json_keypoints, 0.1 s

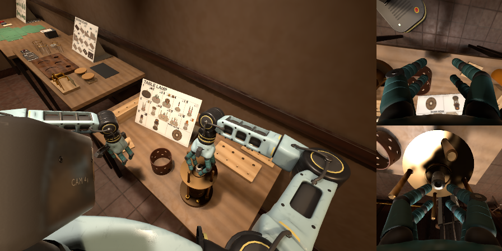R 403 -179 255, -25 14 -96, -50 -87 0, 26, tips 19 -21 131, 19 21 131, -19 21 131, -19 -20 130. L 479 157 195, 1 2 -100, 54 84 2, 45, tips 19 31 131, 19 -30 131, -19 -31 131, -19 31 131. Base. Camera 55 -135 857, 69 0 -72, 2 -100 2
{"right": {"points": [433.4, -196.2, 369.7, 414.5, -159.1, 254.8, 391.6, -198.7, 254.9], "thumb": [18.6, -20.8, 130.8], "index": [18.6, 21.1, 130.8], "middle": [-18.6, 20.9, 130.9], "ring": [-18.6, -20.2, 130.5]}, "left": {"points": [476.9, 154.4, 314.8, 496.2, 184.3, 195.6, 460.9, 129.2, 194.0], "thumb": [18.9, 31.2, 131.1], "index": [18.6, -30.5, 130.7], "middle": [-18.6, -30.9, 131.3], "ring": [-18.6, 30.5, 131.1]}, "base": [0.0, 0.0, 0.000]}

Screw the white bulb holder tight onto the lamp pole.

{"right": {"points": [436.9, -184.8, 370.0, 399.6, -166.0, 255.2, 404.4, -211.3, 255.3], "index": [18.6, 20.7, 130.3], "middle": [-18.6, 21.0, 130.9], "ring": [-18.6, -19.9, 130.6]}, "left": {"points": [476.9, 154.5, 314.7, 496.2, 184.4, 195.5, 460.9, 129.2, 193.9], "thumb": [18.9, 30.3, 131.3], "index": [18.6, -30.2, 130.7], "middle": [-18.6, -30.3, 131.4], "ring": [-18.6, 30.9, 131.2]}, "base": [0.2, 0.0, 0.000]}
